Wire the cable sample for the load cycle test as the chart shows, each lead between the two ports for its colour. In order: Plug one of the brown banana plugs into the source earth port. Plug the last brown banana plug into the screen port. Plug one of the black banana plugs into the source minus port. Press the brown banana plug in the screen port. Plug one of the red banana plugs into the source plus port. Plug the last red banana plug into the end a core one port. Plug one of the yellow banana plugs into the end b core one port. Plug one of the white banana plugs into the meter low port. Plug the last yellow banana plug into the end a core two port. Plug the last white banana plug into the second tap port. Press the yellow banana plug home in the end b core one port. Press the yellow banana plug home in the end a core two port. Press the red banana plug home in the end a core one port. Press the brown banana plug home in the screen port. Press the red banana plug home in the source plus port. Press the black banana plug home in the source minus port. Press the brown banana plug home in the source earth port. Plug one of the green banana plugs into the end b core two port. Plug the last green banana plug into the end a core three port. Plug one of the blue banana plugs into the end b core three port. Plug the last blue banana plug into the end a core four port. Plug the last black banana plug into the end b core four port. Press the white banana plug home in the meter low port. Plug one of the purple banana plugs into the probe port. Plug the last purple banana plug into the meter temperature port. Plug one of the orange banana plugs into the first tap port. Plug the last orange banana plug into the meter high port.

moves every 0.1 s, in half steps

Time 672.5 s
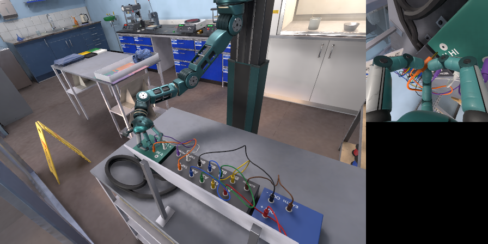C537 R446645394536574444556532577009t500485637i509505634m488507637e491602475

R502526502m502497498
Rm502497498
Ri500499500m502497498
Rm502497498
Ri500499500m502497498
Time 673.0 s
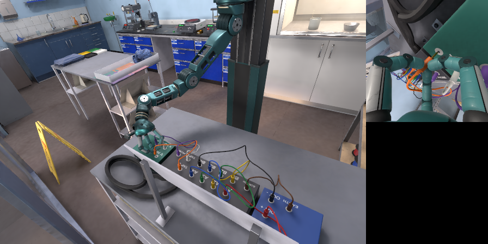C537 R446649394535574443556532577009t500485637i509505634m488507637e491602475

Ri500499500m502497498
R502502500i500499500m502497498
R504504500i500499500m502497498
R504504500i500499500m502497498
R502506500m502497498
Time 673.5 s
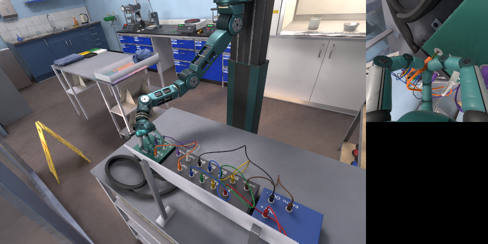C537 R447649394535574443556532577009t500485637i509505634m488507637e492603475

R500508500m502497498
R500506500m502497498
Rm502497498
Rm502497498
Rm502497498
Ri500499499m502497498
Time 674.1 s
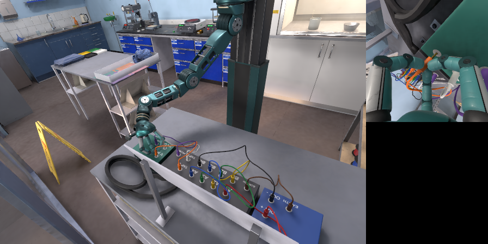C537 R447651394535574443556532577009t500485637i509505634m488507637e492603475

R498502500i500499499m502497498
R498502502502502498500i501500500m502497497
R496502504502502496500m502497498
R496502504504502498500m502497498
